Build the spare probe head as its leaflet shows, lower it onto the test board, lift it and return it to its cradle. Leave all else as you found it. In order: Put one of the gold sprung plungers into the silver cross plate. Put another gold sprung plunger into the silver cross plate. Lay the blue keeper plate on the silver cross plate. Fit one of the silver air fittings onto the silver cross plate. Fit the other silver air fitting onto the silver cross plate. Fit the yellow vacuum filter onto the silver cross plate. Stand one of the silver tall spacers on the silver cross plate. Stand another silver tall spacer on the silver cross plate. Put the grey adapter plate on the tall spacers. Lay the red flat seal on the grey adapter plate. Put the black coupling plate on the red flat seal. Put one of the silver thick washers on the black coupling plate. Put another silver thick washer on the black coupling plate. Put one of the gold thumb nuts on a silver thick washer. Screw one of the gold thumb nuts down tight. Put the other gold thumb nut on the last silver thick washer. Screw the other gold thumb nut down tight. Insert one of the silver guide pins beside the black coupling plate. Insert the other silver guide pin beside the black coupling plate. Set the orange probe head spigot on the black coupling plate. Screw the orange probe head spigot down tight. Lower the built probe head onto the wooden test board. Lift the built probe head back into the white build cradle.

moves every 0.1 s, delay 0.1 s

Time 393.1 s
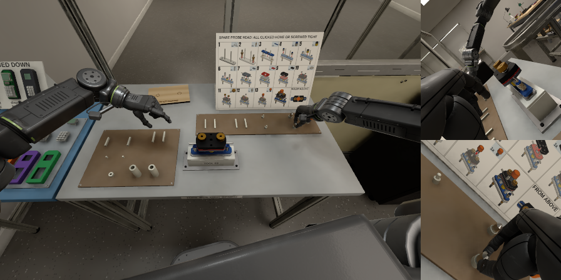C554 R591629366501600500498500600000t513530604i513549605m505537559r492534553l482533547e623554282 L463602343542590494410543512046t512501603i513421603m505464562r492467555l482468550e400565281 E487553

Rm500500497r500500498l501500498
hold
Rm500500497r500500498l500500498
hold
Rr500500498l501499500
Rm500500499
Rl501499501
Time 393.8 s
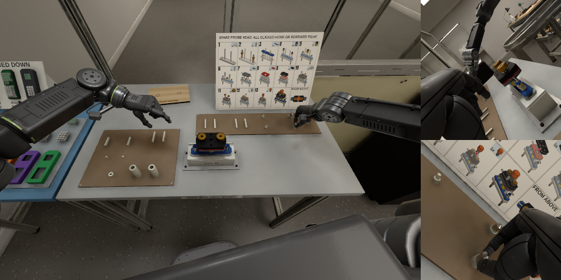C554 R591629366501600500498500600000t513530604i513549605m506537554r492533549l483532545e623554282 L463602343542590494410543512046t512501603i513421603m505464562r492467555l482468550e400565281 E487553

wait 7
R499493499
R499486499
R497478498500502500500
R494472497500504500500
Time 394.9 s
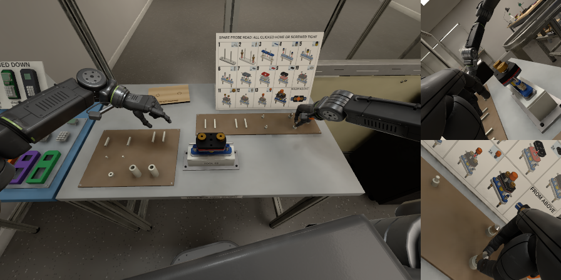C554 R591626366501600500498500600000t513530604i513549605m506537554r492533549l483532545e624553281 L463602343542590494410543512046t512501603i513421603m505464562r492467555l482468550e400565281 E487553

R486467494500507500500
R477463491500509500500
R465462486500510500500
R456463483500511500500
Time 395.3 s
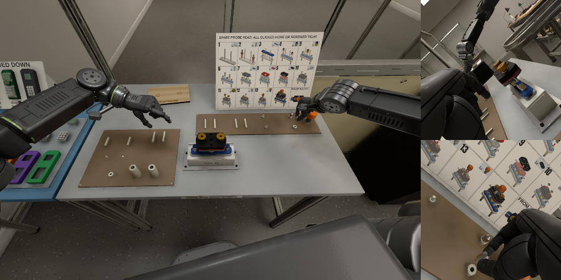C554 R587616365500600500506500600000t513530604i513549605m506537554r492533549l483532545e624552279 L462602343542590494410543512046t512501603i513421603m505464562r492467555l482468550e400565281 E487553

R448466480500511500500
R444470479500511500500
R441474477500510500500e481485532
R440477477500510500500
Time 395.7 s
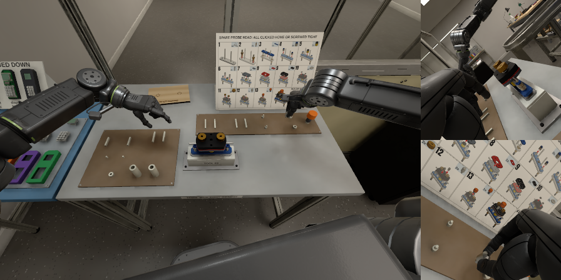C554 R571606359500600500518500598000t513530604i513549605m506537554r492533549l483532545e623550283 L463602343542590494410543512046t512501603i513421603m505464562r492467555l482468550e400565281 E487553

R438479476500510500500e469474543
R436481476499511500500e459456547
R436483475499511500500e446440547
R438484476499511499500e434431543
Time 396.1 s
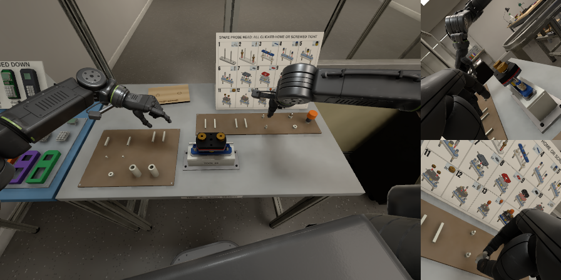C554 R550599352500600500529500596000t513530604i513549605m506537554r492533549l483532545e614543296 L463601343542590494410543512046t512501603i513421603m505464562r492467555l482468550e400565281 E487553

R440486475500512499500e426433536
R439487475500512499500e420441530
R438489475500511500500e414446521
R438491475499511500500e411450511
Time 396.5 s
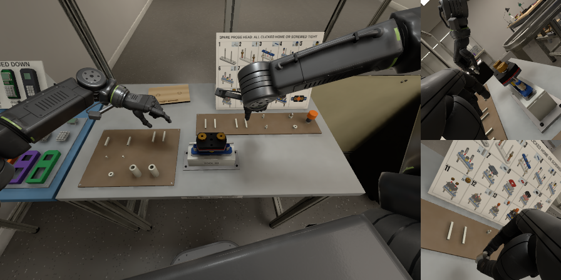C554 R531595344501600500541500591000t513530604i513549605m506537554r492533549l483532545e593522308 L463601343543590494411543512046t512501603i513421603m505464562r492467555l482468550e400565281 E487553

R442493477499511500500e412456502
R446495478499511500500e417464495
R454497481500509500500e429475492
R462501484500507500500e445488494
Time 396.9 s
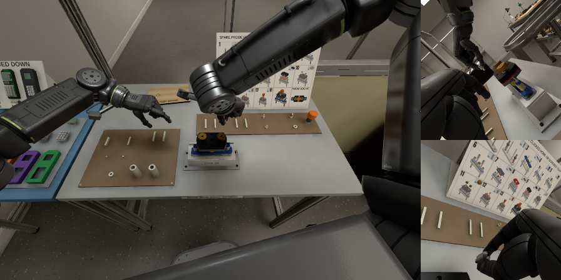C554 R513593337501600499552500585000t513530604i513549605m506537554r492533549l483532545e565507311 L463601342543590494411543512046t512501603i513421603m505464562r492467555l482468550e401565281 E487553

R476506489e465499499
R488511494e480505503
R497512498
R500510500500500501500
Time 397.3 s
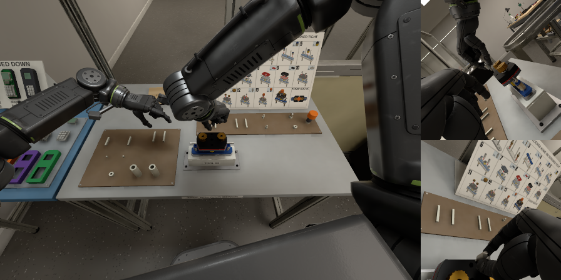C554 R504595334501600499556500583000t513530604i513549605m506537554r492533549l483532545e550504309 L463601343543590494411543512046t512501603i513421603m505464562r492467555l482468550e401565281 E487553

R501506499
hold
hold
hold
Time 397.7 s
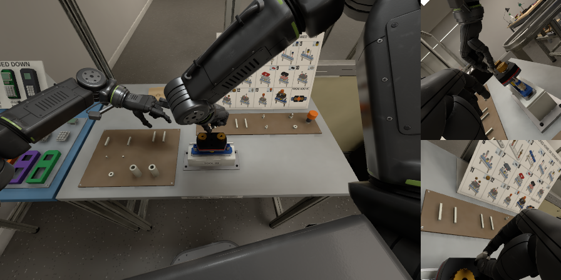C554 R504597334501600499556500583000t513530604i513549605m506537554r492533549l483532545e549505310 L463601342543590494411543512046t512501603i513421603m505464562r492467555l482468550e401565281 E487553

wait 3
R502500500
hold
hold
R502500499
hold
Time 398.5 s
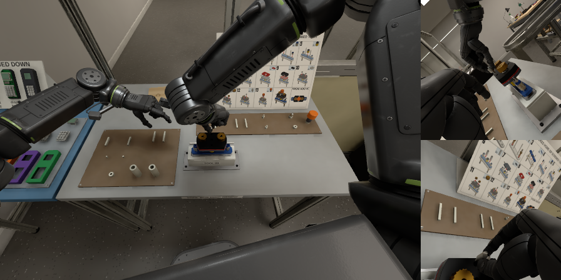C554 R505597334501600499556500583000t513530604i513549605m506537554r492533549l483532545e549505310 L463601342543590494411543512046t512501603i513421603m505464562r492467555l482468550e401565281 E487553

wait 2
R501501497502500500500
R502503496504500501500
R502504496504500501500
R502504497
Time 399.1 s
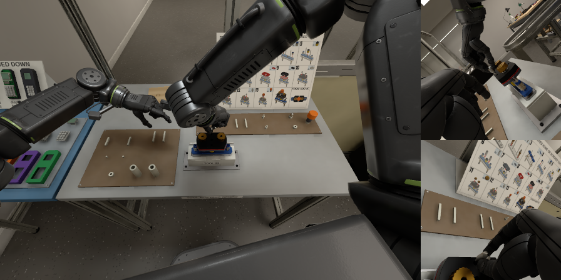C554 R505598333500600502556499583000t513530604i513549605m506537554r492533549l483532545e549505310 L463601342543590494411543512046t512501603i513421603m505464562r492467555l482468550e401565281 E487553

R501504498502500500500
R501504499
R501504499
R501504499
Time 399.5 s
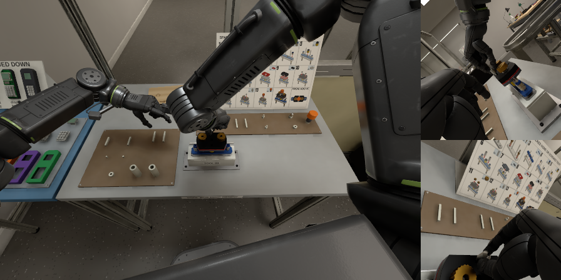C554 R505599333500600504556497583000t513531604i513549605m506537554r492533549l483532545e548506311 L463601343543590494411543512046t512501603i513421603m505464562r492467555l482468550e401565281 E487553

hold
hold
hold
R501502499499493500500
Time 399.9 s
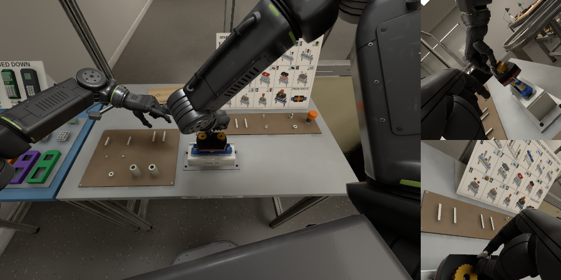C554 R505600333500600504556497583000t513531604i513549605m506537554r492533549l483532545e547506311 L463601343543590494411543512046t512501603i513421603m505464562r492467555l482468550e401565281 E487553

R501503500499486500500
R501504500499481500500
R501505499500479500500
R501505499500478500500e512499500
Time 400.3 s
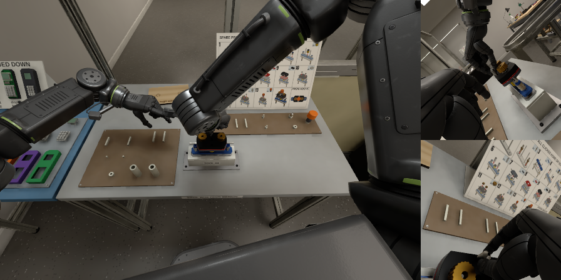C554 R505600334500600503544497590000t513531604i513549605m506537554r492533549l483532545e550506311 L463601343543590494411543512046t512501603i513421603m505464562r492467555l482468550e401565281 E487553

R501505499500478500500e514500500
R501505499500478500500e520505504
R501505499500478500500e527513508
R501505500499478500500e532518511
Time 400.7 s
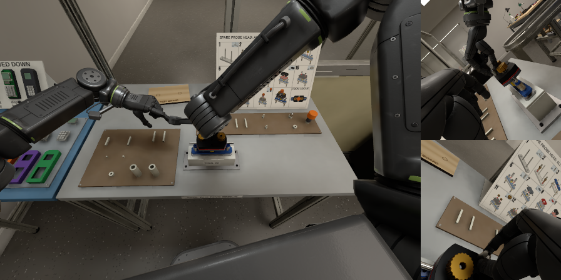C554 R505600334499600504521497598000t513531603i513549605m506537554r492533549l483532545e555505311 L463601343543590494411543512046t512501603i513421603m505464562r492467555l482468550e401565282 E487553

R501506500499477500500e534521511
R501505500500477500500e535522509
R501504499500478500500e535524508
R501504499500478500500e535525506
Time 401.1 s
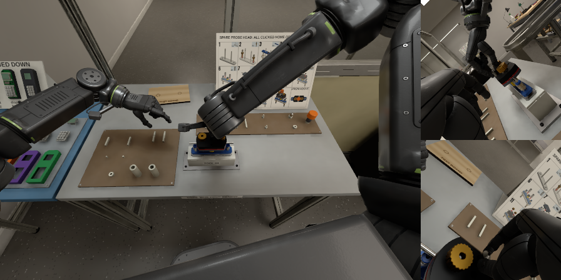C554 R505601334498600503497497600000t513531603i513549605m506537554r492533549l483532545e565511314 L463601343543590494411543512046t512501603i513421603m505464562r492467555l482468550e400565281 E487553

R501504499500478500500e535526505
R501505500500478500500e534526503
R500504499500479500500e532525502
R501502500500484500500e524522501
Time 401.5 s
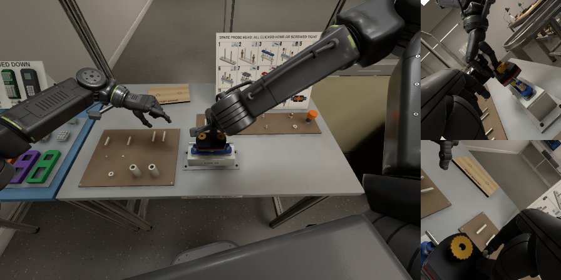C554 R505601334498600503473497596000t516531603i513549605m506537554r492533549l483532545e576518315 L463601343543590494410543512046t512501603i513421603m505464562r492467555l482468550e400565281 E487553

R500500499
hold
hold
hold
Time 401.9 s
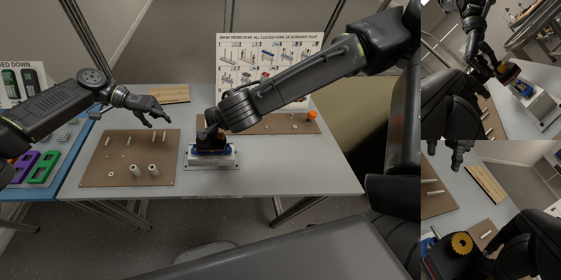C554 R505601334498600502463497593000t517531604i513549605m506537554r492533549l483532545e582522315 L463602343543590494411543512046t512501603i513421603m505464562r492467555l482468550e400565281 E487553

hold
Rt499510496i502489496
Rt500499500i500499500
Ri500501500
Rt500499500i500502500
Rt500498500i500502500
Rt500497500i500502500
Rt500496500i500503500
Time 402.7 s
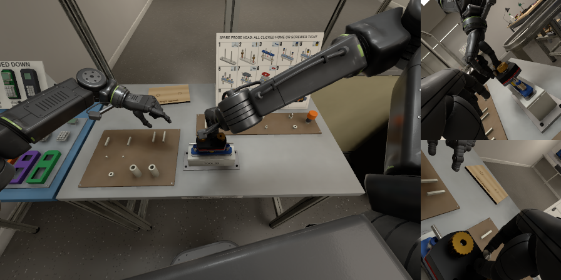C554 R505602334498600502463497593003t517528604i513552606m506537554r492533549l483532545e582523315 L463602343543590494411543512046t512501603i513421603m505464562r492467555l482468550e400565281 E487553

Rt500495500
hold
hold
hold
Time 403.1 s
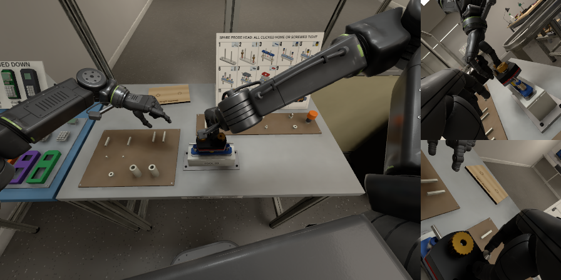C554 R505602334498600502463497593009t517524603i513554606m506537554r492533549l483532545e582523315 L463602343543590494411543512046t512501603i513421603m505464562r492467555l482468550e400565281 E487553

hold
R501497499t498497501i500502500m500499503r500500502l500500502e504504500
R501493499t496496501m500499506r500501504l500500503e506506499
R501488499t496498501l500500502e509506498
R502484500r500500502l500500502e510501496
R511483505500501500500m500500502r500500502
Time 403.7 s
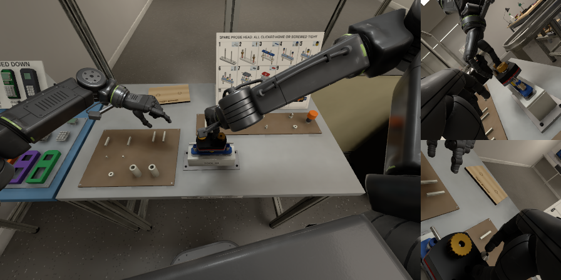C554 R505599334498600502463497593012t514521604i513557606m506536559r492534552l483532548e585524314 L463601342543590494411543512046t512501603i513421603m505464562r492467555l482468550e400565281 E487553

R522484511500502500500t498500500m500500502
R536489518499504500500l500500501e539510482
R546494524500505500500t500501500r499500502e547519478
R554498528500506500500m500501501e549529475
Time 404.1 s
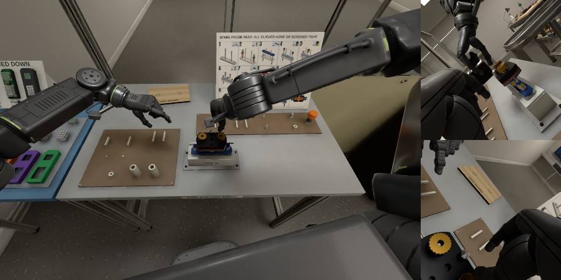C554 R513595338498600502465497594012t512522604i513557606m506536561r492534554l482532549e595526309 L463601343543590494411543512046t512501603i513421603m505464562r492467555l482468550e401565281 E487553

R559501530500507500500l500501501e549532471
R562503531500507499500
R563505532499507499500
R562507532500507499500e532528471
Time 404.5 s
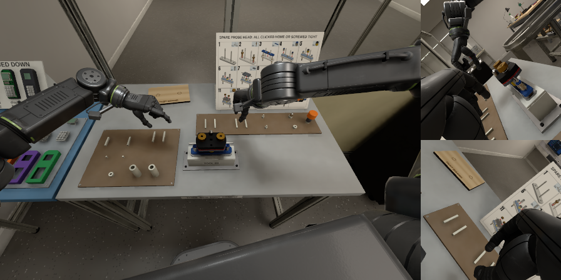C554 R528595346497600502471498596012t513522605i513557606m506537562r491534555l482533550e607534301 L463601343543590494410543512046t512501603i513421603m505464562r492467555l482468550e400565281 E487553

R562508532500507499500e525524474
R562510531500507499500
R562511531500507499500
R561513531500507499500
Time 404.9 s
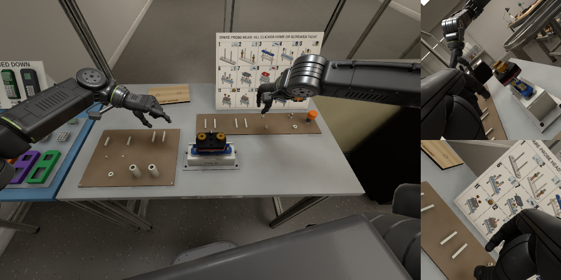C554 R548597357498600501478499598012t513522605i513557606m506537562r491534556l482533550e617541292 L463601343542590494410543512046t512501603i513421603m505464562r492467555l482468550e400565281 E487553

R560515531500507499500
R559518531500507499500
R559520530500507499500
R556523529500506499500
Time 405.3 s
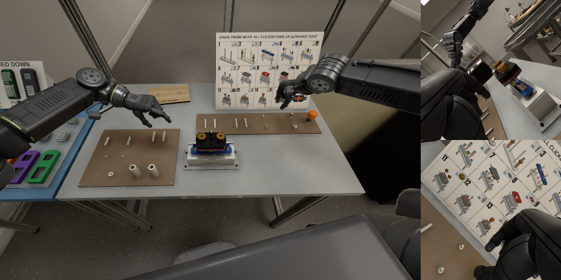C554 R568602368499600500485500599012t513522605i513557606m506537562r491534556l482533550e620546287 L463601343542590494410543512046t512501603i513421603m505464562r492467555l482468550e400565281 E487553

R552526527500506499500
R544529523500507499500
R534530518501507499500
R523529512501506499500
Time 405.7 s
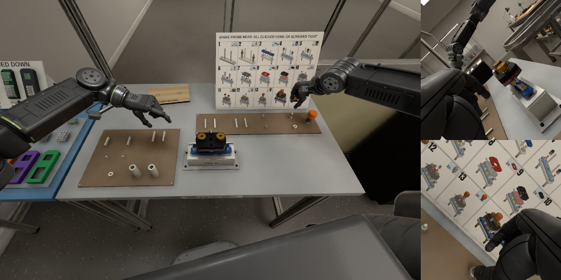C554 R587612378499600499493501600012t513522605i513557606m506537562r491534556l482533550e619548289 L463601343542590494410543512046t512501603i513421603m505464562r492467555l482468550e400565281 E487553

R513527507501504499500
R505521503
R501514501
R499507499500501500500
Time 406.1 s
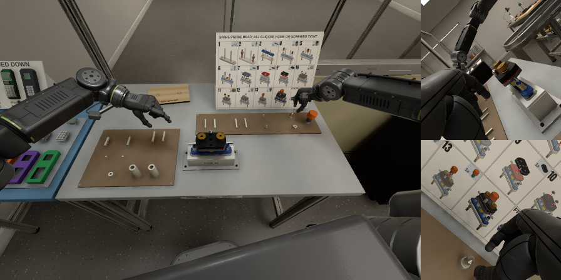C554 R592620380500600500498500600012t513522605i513557606m506537562r491534556l482533550e618550291 L463601343542590494410543512046t512501603i513421603m505464562r492467555l482468550e400565281 E487553

R499503499
hold
hold
hold
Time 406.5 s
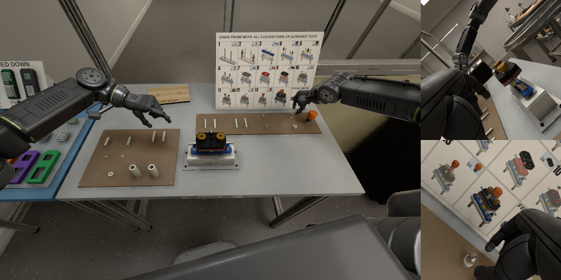C554 R592622380499600499498501600012t513522605i513557606m506537562r491534556l482533550e618550292 L463601343542590494410543512046t512501603i513421603m505464562r492467555l482468550e400565281 E487553

hold
hold
R498498498
hold
hold
R498498499
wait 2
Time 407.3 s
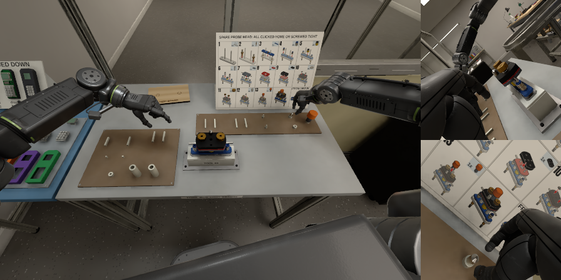C554 R592622380499600499498501600012t513522605i513557606m506537562r491534556l482533550e618550292 L463601343542590494410543512046t512501603i513421603m505464562r492467555l482468550e400565281 E487553

R497502501501500500500
R496506502
R496511502501500499500
R497513501
R498513499
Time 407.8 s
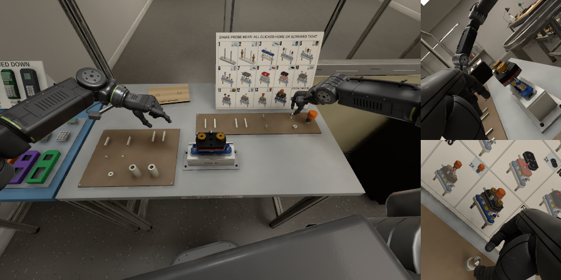C554 R591624381500600500498500600012t513522605i513557606m506537562r491534556l482533550e617550293 L463601343542590494410543512046t512501603i513421603m505464562r492467555l482468550e400565281 E487553

R499510498
R499506498
hold
hold
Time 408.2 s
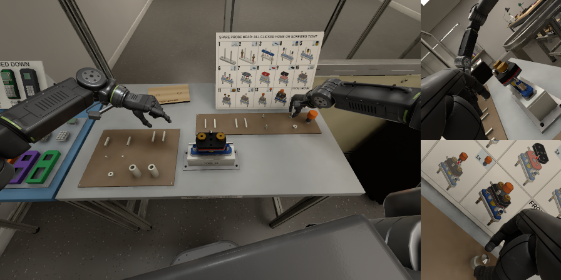C554 R591628381500600500498500600012t513522605i513557606m506537562r491534556l482533550e616551294 L463601342542590494410543512046t512501603i513421603m505464562r492467555l482468550e400565281 E487553

hold
hold
Rt500505500i500495500
hold
Rt500505500i500494500
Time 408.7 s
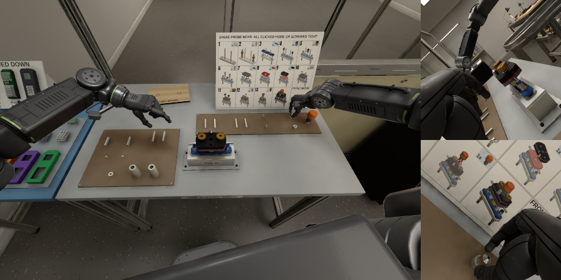C554 R591628381500600500498500600007t513526605i513553606m506537562r491534556l482533550e616552294 L463601343542590494410543512046t512501603i513421603m505464562r492467555l482468550e400565281 E487553

Rt500505500i500494500
Rt500504500i500494500
Rt500501500
Rt501508497i502491496r500500499l500500499
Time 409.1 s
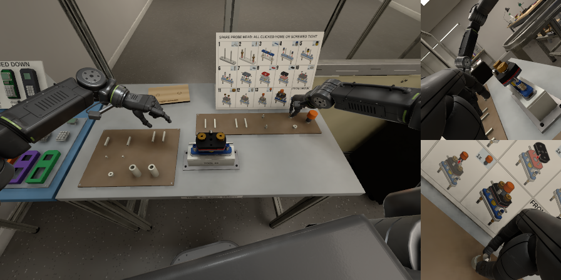C554 R591628381500600500498500600003t513528605i513550606m506537562r491534556l482533550e616552294 L463601343542590494410543512046t512501603i513421603m505464562r492467555l482468550e400565281 E487553

Rt502517494i503484493m500500497r500500497l500500498
Rt502524490i504479489l501500498
Rl501500498
Rt503522490i504479490m500500497r500500498l501501498
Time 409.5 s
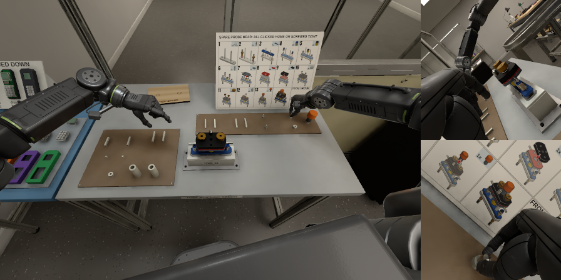C554 R591628381500600500498500600000t512529604i514548605m506537559r491534553l482533548e616552294 L463601343542590494410543512046t512501603i513421603m505464562r492467555l482468550e400565281 E487553

Rr500500498
Rm500500497r500500498l500500498
hold
Rm500500497r500500498l500500498
